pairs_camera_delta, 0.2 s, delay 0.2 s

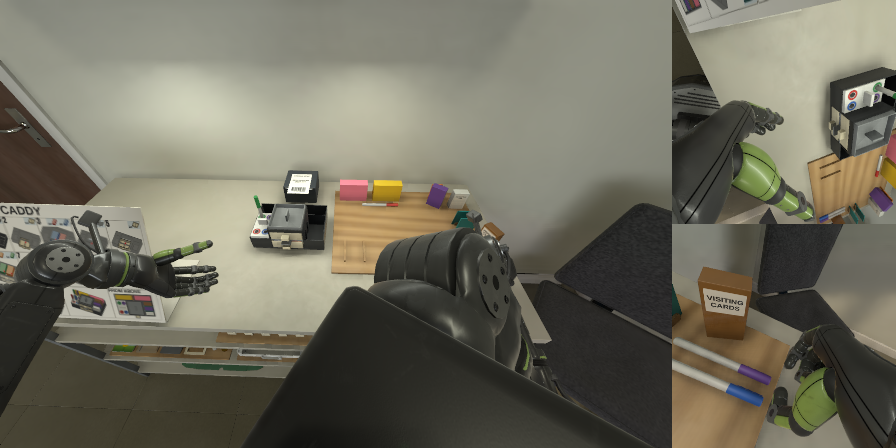R 411 134 676, 1 43 90, 100 2 -2, 13, tips 17 27 106, 18 67 108, 6 43 74, -10 40 66, -21 39 60. L -282 78 531, 85 -18 50, 30 -62 -73, 96, tips 15 12 123, 21 -106 124, 4 -106 125, -13 -107 122, -28 -104 102. Base. Head -58 47. Camera 621, 0 -68 -73

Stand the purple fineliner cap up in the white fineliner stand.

R: position x=-1 y=+19 z=+22 grip=+1 thumb thumb_x=+0 thumb_y=+0 thumb_z=+0 middle middle_x=+0 middle_y=+0 middle_z=+0 ring ring_x=+0 ring_y=+1 ring_z=+0 little little_x=+0 little_y=+0 little_z=-1 | L: position x=+0 y=+0 z=+0 rotation rx=+0.0 ry=+0.1 rz=-0.1 thumb thumb_x=+0 thumb_y=+0 thumb_z=+0 index index_x=+0 index_y=+0 index_z=+0 middle middle_x=+0 middle_y=+0 middle_z=+0 | base forward=+0 left=+0 turn_left=+0.0
